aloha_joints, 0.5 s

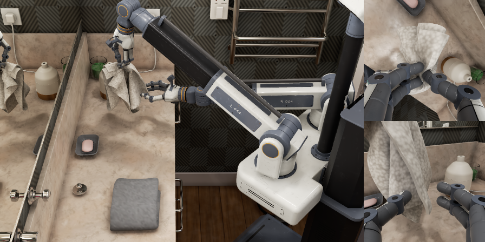R joints -37 83 71 99 12 -7, 659 226 169, 90 42 -15, 42 -91 0, 36, tips 0 -27 146, 12 26 147, -12 25 146. L joints 12 116 265 -1 -103 166, 705 315 329, 22 6 -97, 98 -3 22, 0, tips 0 5 143, 12 -9 145, -12 -9 145. Torso joints 615. Camera -540 1280 1308, 53 -56 -63, -72 -70 1
[0.213, 2.030, 0.265, -0.010, -1.803, 2.898, 0.00, 0.000, 0.005, 0.143, 0.012, -0.009, 0.145, -0.012, -0.009, 0.145, -0.645, 1.451, 0.071, 1.721, 0.207, -0.123, 0.28, 0.000, -0.027, 0.146, 0.012, 0.026, 0.147, -0.012, 0.025, 0.146, 0.615]

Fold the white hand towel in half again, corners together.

[0.213, 2.030, 0.265, -0.010, -1.803, 2.900, 0.00, 0.000, -0.019, 0.127, 0.012, 0.012, 0.134, -0.012, 0.013, 0.133, -0.645, 1.451, 0.074, 1.719, 0.207, -0.123, 0.14, 0.000, -0.017, 0.146, 0.012, 0.016, 0.146, -0.012, 0.016, 0.146, 0.615]
